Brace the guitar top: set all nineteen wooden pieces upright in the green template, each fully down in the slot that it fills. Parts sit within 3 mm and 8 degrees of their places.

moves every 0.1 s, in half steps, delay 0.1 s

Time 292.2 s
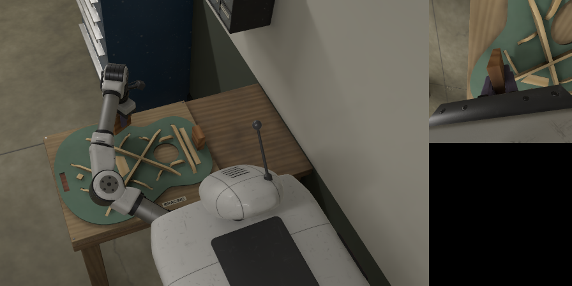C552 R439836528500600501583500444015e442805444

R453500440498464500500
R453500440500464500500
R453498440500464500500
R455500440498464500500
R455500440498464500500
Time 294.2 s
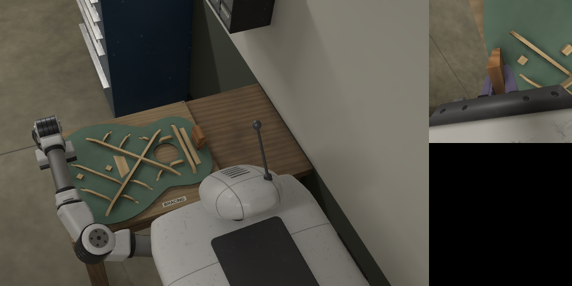C552 R401842481500600500592500539015e441807405

R500504500
R500504502
R500504500
R500504500
hold
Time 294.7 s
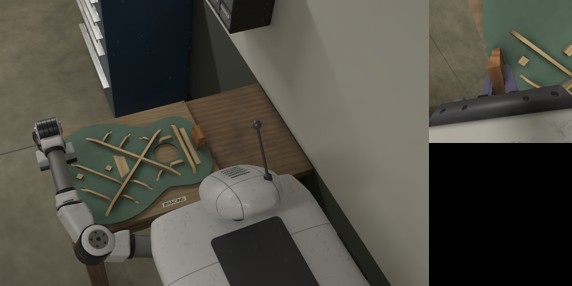C552 R401843481500600500592500539015e441807404

hold
hold
hold
R502500498
R502500498500498500500
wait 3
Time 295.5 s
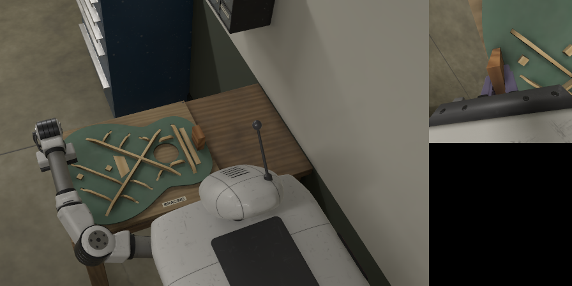C552 R401844481500600500592500539015e441807404

R500502500
hold
R500504500
hold
R500504500
hold
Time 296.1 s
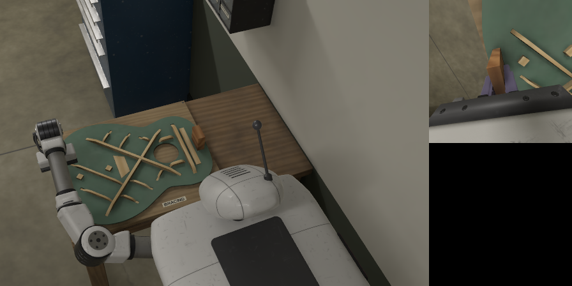C552 R401844481500600500592500539015e441808404

hold
R500502500
hold
R500502500
R502502500
hold
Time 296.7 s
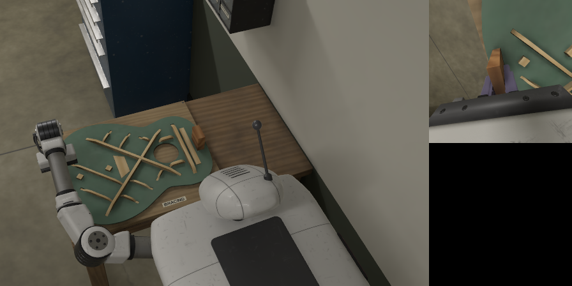C552 R401845481500600500592500539015e441808403

R500502500
hold
hold
R500502500500500500535
hold
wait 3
